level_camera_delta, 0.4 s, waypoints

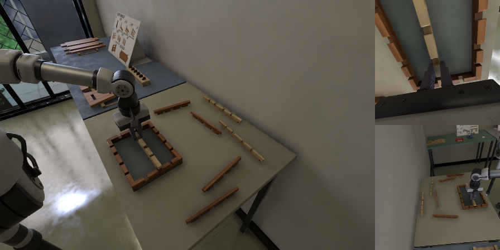R -198 490 486, -2 100 3, -81 0 -59, 13. Base. Camera 542, -1 67 74, 100 1 0

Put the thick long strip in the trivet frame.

R499504500500500500494
